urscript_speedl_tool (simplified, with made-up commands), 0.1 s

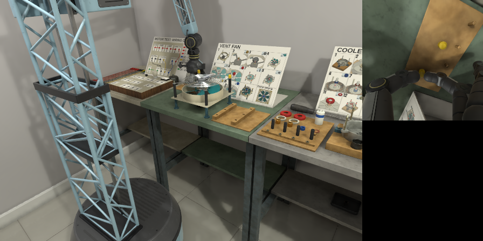R 49 503 1437, -1 100 0, 38 1 92, 7, tips 0 -18 158, 30 116 163, 0 13 160, -30 116 164. Camera 1322, -4 45 89, 100 8 0

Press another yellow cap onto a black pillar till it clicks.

speedl(in_tool([0.000, 0.000, 0.000, 0.00, 0.00, 0.00]), a=5)
rq_move(255)
set_thumb([0.000, 0.000, 0.000])
set_index([0.000, -0.025, 0.014])
set_middle([0.000, 0.000, 0.000])
set_ring([0.000, -0.023, 0.012])
